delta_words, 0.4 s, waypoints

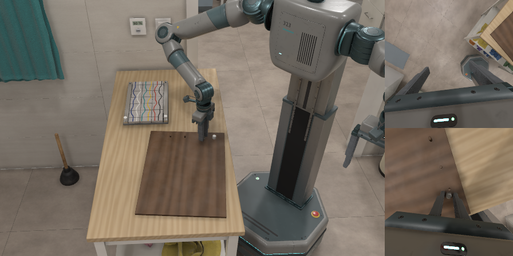R 48 1233 1387, 0 100 0, 52 -1 85, 28. L 483 785 723, 0 100 0, -73 0 68, 128. Base. Camera 1262, 0 65 76, 100 0 0

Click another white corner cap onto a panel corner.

R right 1 down 2 tipaway 0 L right 0 tipaway 0 B500500500
